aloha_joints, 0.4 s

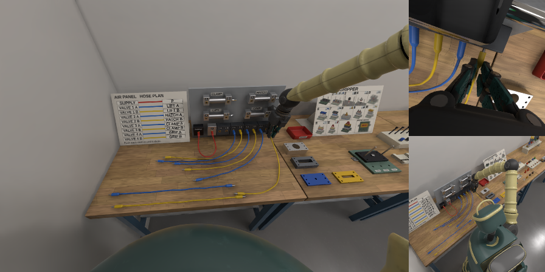R joints 140 25 11 105 -42 -38 15, 753 -314 86, 10 2 -99, 18 -98 0, 12. Torso joints 556. Head 6 43. Camera 132 8 610, 73 7 -68, 10 -100 0
[2.450, 0.443, 0.193, 1.832, -0.737, -0.662, 0.263, 0.10, 0.556, 0.099, 0.751]

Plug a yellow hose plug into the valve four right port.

[2.441, 0.440, 0.196, 1.819, -0.736, -0.658, 0.263, 0.00, 0.556, 0.096, 0.749]
